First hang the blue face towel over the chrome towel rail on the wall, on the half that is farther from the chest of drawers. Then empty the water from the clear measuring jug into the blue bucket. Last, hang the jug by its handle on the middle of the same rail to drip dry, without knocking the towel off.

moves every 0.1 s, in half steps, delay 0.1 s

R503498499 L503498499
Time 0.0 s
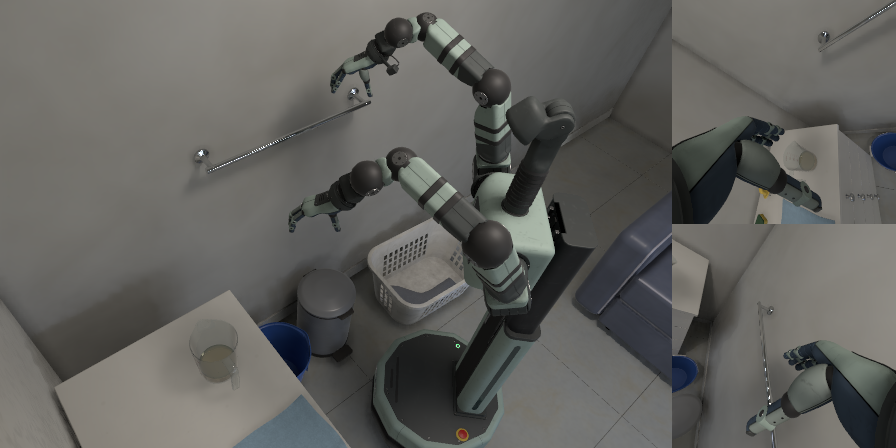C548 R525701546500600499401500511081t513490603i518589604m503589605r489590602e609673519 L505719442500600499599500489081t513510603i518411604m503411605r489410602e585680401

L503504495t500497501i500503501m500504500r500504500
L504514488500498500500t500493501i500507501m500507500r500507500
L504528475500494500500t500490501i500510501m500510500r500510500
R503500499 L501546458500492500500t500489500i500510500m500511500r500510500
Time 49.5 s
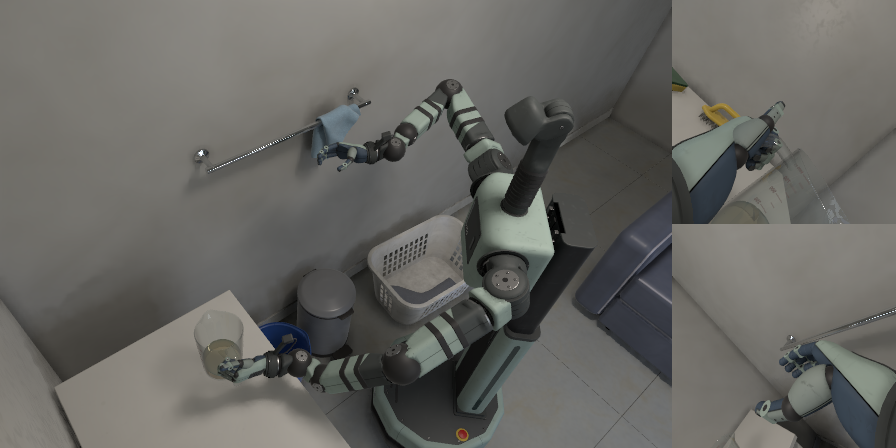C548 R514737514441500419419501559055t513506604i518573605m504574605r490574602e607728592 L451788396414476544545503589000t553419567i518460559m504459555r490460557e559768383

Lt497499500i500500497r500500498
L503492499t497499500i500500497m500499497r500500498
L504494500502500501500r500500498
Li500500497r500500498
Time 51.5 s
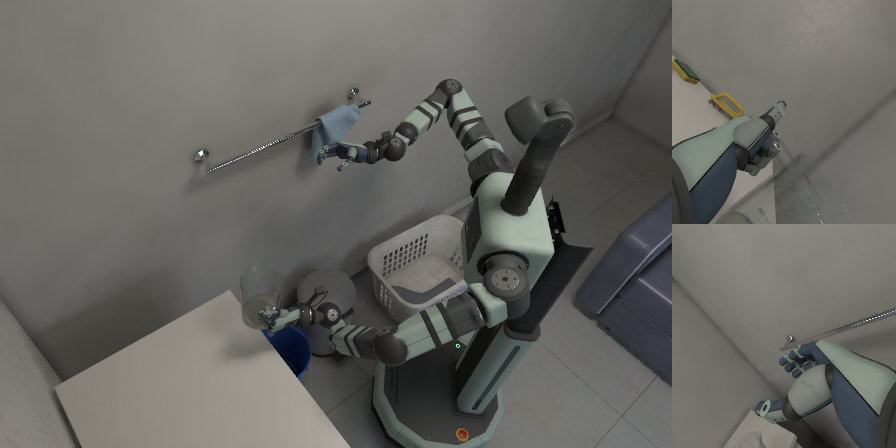C548 R514737514441500419419500559055t513506604i518573605m504574605r490574602e607728592 L471788432413476542542505590000t555420567i519464554m504461550r490462548e554771395

L537498561499498502500i500500497e547598535
L544500573499496502500r500499498e550594556
L545510576501496503500e547580572
L541524570r499499498e547566577
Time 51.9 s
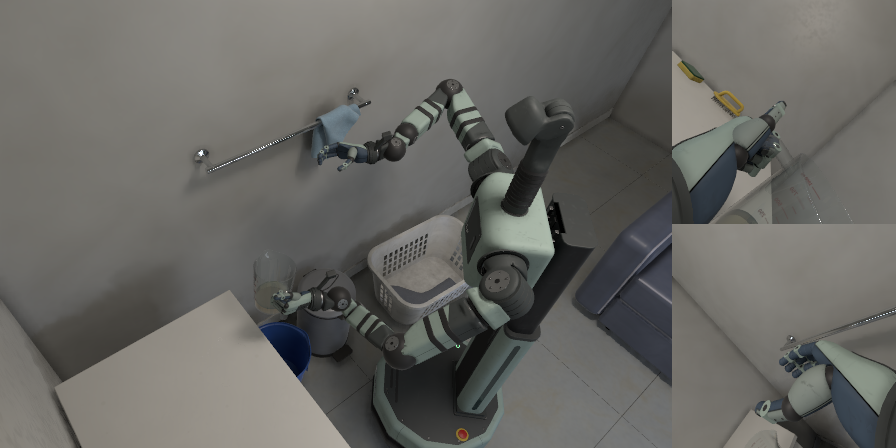C548 R515737514441500419419501559055t513506604i518573605m504574605r490574602e607728592 L478790446412476541541506591000t555420567i518465554m504461549r490462547e564790402

L533546559501498503500i500499497e549556576
L528564547r500499498e551546577
L524574537e550536574
L521572530r500499498e543524571
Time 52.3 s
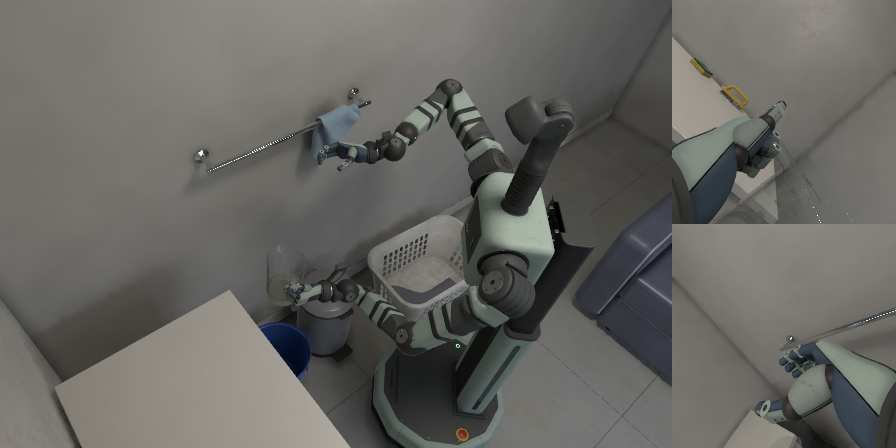C548 R515737514441500419419501559055t513506604i518573605m504574605r490574602e607728592 L485801459412476540540506592000t555420567i518465553m504461549r490462546e575803418

L515560523e527510563
L511546519r500499498e515500555
L508530511r500499498
L504516504
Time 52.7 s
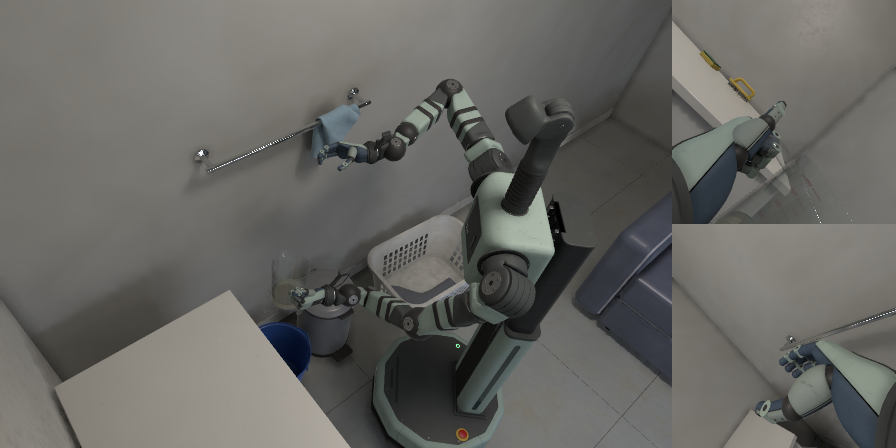C548 R515737514441500419419501559055t513506604i518573605m504574605r490574602e607728592 L488814464412475540540506592000t555420567i518465553m504461549r490463546e582806432

L504504500r500499498
L503498499501500498500
hold
L502496496r500499498
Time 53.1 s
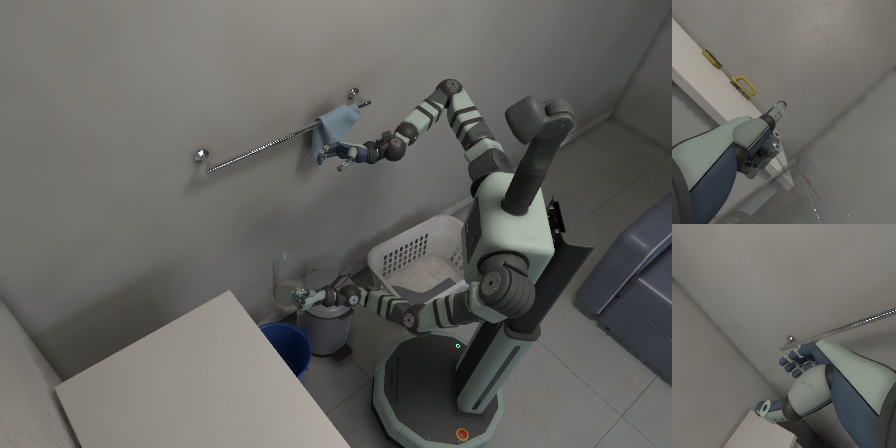C548 R515737514441500419419501559055t513506604i518573605m504574605r490574602e607728592 L488816464411476540540506592000t555420567i518465553m504461549r490463545e582806435

hold
hold
Lr500499498
hold
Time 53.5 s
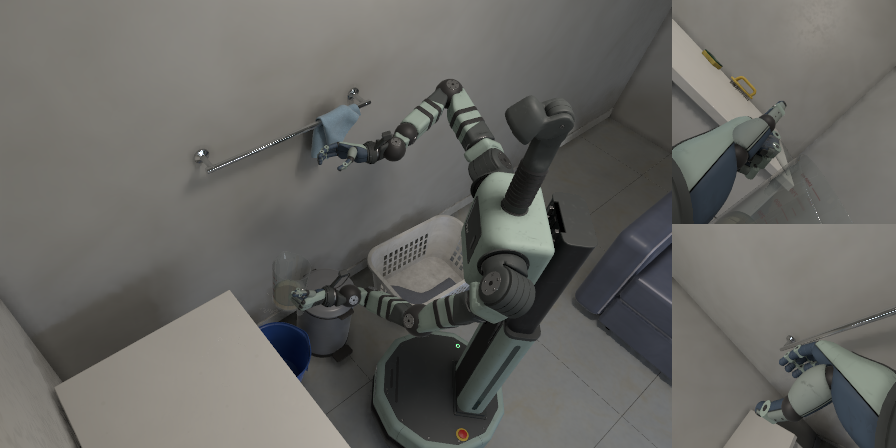C548 R515737514441500419419501559055t513506604i518573605m504574605r490574602e607728592 L488816464411476540540506592000t555420567i518465553m504461549r490463544e582806434

L502496496502500501500
L501496494
hold
hold
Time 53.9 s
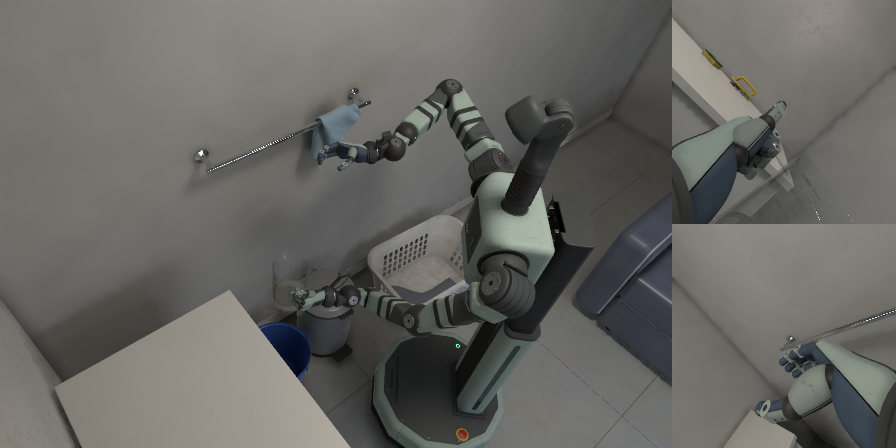C548 R515737514441500419419501559055t513506604i518573605m504574605r490574602e607728592 L488816464412476540540506592000t555420567i518465553m504461549r490463544e582806434

hold
R504500497
R504504497e497512501 L503502499e498506504
R504512497e497520501 L504510497e498512504
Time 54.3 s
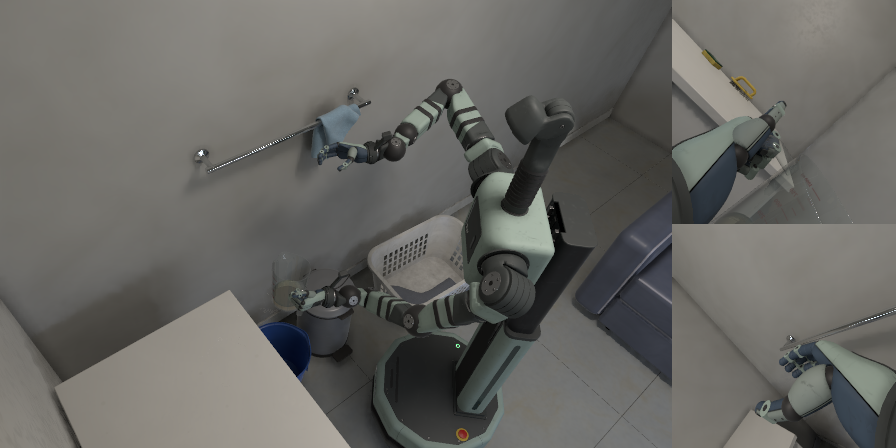C548 R515737514441500419419500559055t513506604i518573605m504574605r490574602e607728592 L488816464412476540540506592000t555420567i518465553m504461549r490463544e582806434

R501518498e498522499 L504516497e499520502
R501522498e496526498 L501522498e499526502
R504530497e498532499 L501530498e498532504
R504536497e498538499 L503536499e498536504
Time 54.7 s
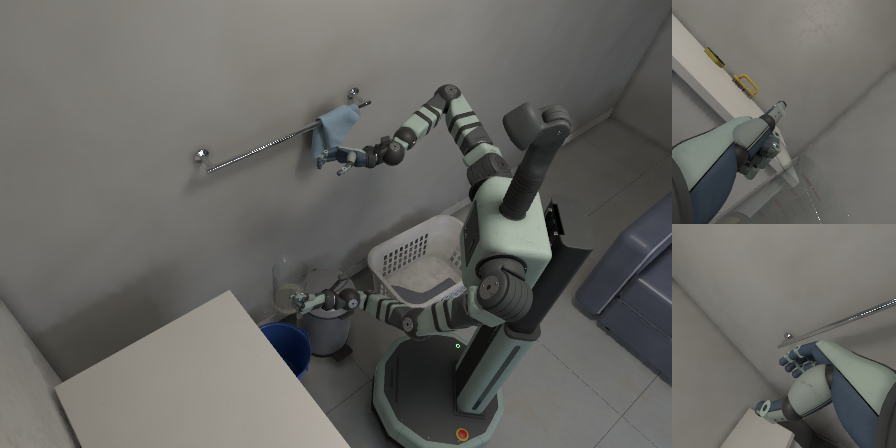C548 R514742514441500419419501559055t513506604i518573605m504574605r490574602e607733592 L488821464412476540540506592000t555420567i518465553m504461549r490463544e582810434

R504542497e496542498 L504540497e499540506
R504548497e494546499 L502546496e501538512
R502546496e494544499 L501546498e500536513
R502544496e496544498 L503542499e498538508
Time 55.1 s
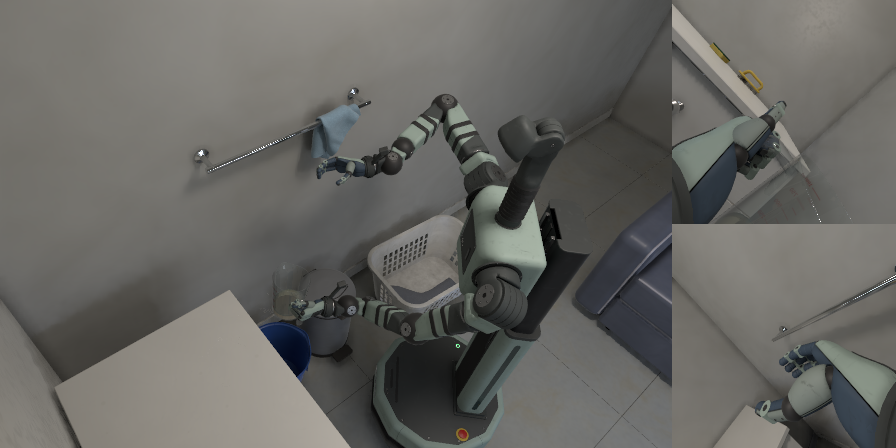C548 R515752514441500419419501559055t513506604i518573605m504574605r490574602e607742592 L488831464412476540540506592000t555420567i518465553m504461549r490463544e582818435

R504538497e498540499 L503536499e498538504
R504538497e498540499 L502536496e499538502
R504538497e498540499 L502536496e498538504
R504534497e498538499 L503534499e497538501
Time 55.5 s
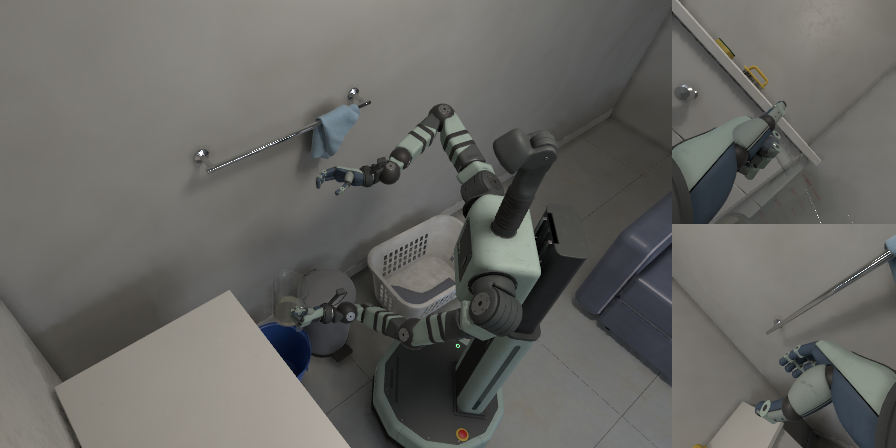C548 R515761514441500419419501559055t513506604i518573605m504574605r490574602e606751592 L488840464412476540540506592000t555420567i518465553m504461549r490463544e582827436

R503538499e498540499 L503536499e499540502
R501540498e496540498 L501536498e500538504
R502538496e496540498 L501536498e498538504
R504536497e498540499 L501536498e497540501
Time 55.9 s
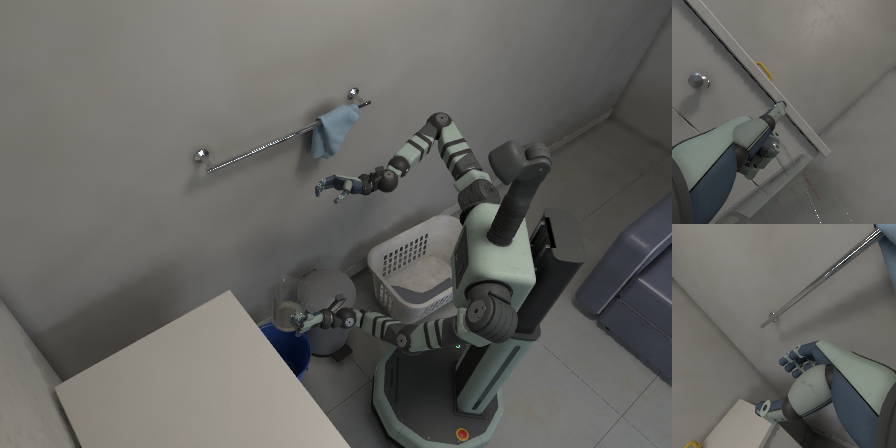C548 R515770514441500419419501559055t513506604i518573605m504574605r490574602e606760592 L488849464412476540540506592000t555420567i518465553m504461549r490463544e582836436

R504538497e498540499 L502538496e499540502
R504538497e498540499 L504538497e498538504
R502538496e496540498 L503536499e498538504
R501538498e498540499 L501534498e499540502
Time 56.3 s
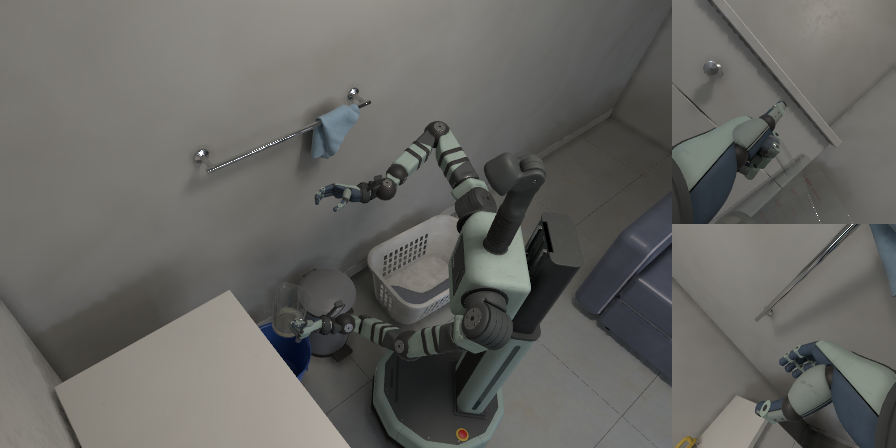C548 R515779514441500419419501559055t513506604i518573605m504574605r490574602e606769592 L488858464412476540540506592000t555420567i518465553m504461549r490463544e582845436

R503536499e498540499 L503534499e499540502
R504536497e498540499 L504536497e499538502
R504538497e498540499 L501536498e498538504
R502538496e498538499 L501536498e498538504
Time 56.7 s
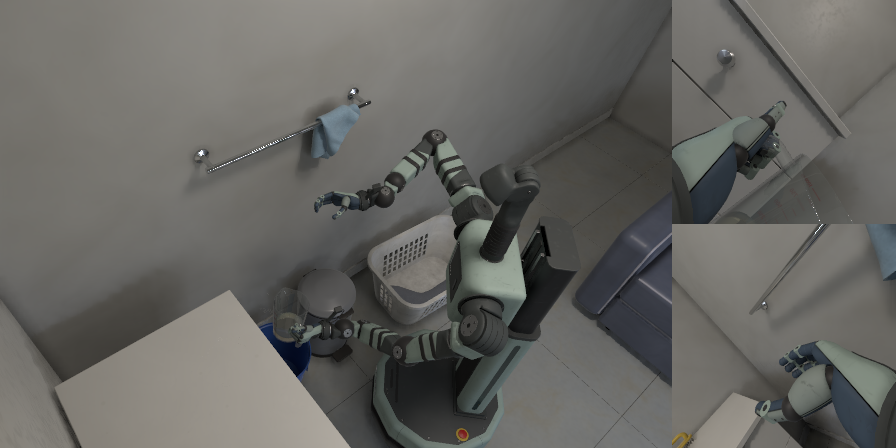C548 R515788514441500419419501559055t513506604i518573605m504574605r490574602e606778592 L488866464412476540540506592000t555420567i518465553m504461549r490463544e582853436

R501538498e498538499 L501536498e499538502
R503536499e498538499 L501536498e499538502
R504536497e498540499 L503536499e499540502
R504540497e498542499 L503538499e498540504
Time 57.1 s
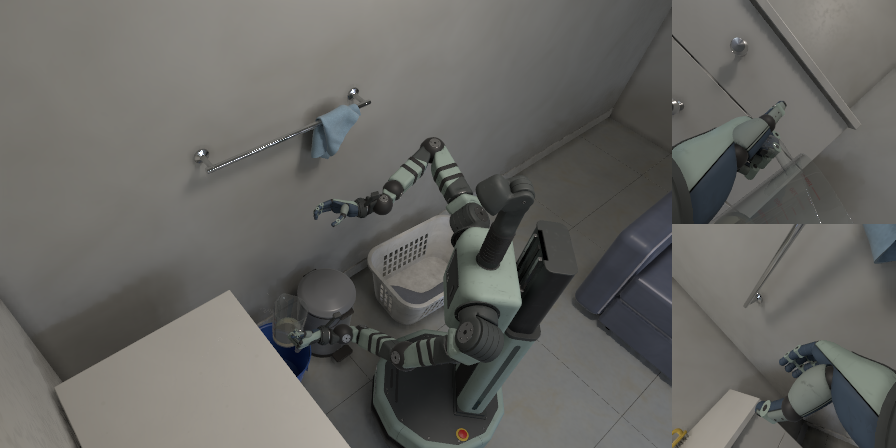C548 R515796514441500419419501559055t513506604i518573605m504574605r490574602e606786592 L488875464412476540540506592000t555420567i518465553m504461549r490463544e582862436

R503540499e498542499 L502538496e499540502
R501536498e498540499 L501534498e497538501
R502538496e496540498 L503536499e498538504
R504538497e498540499 L503536499e499540502
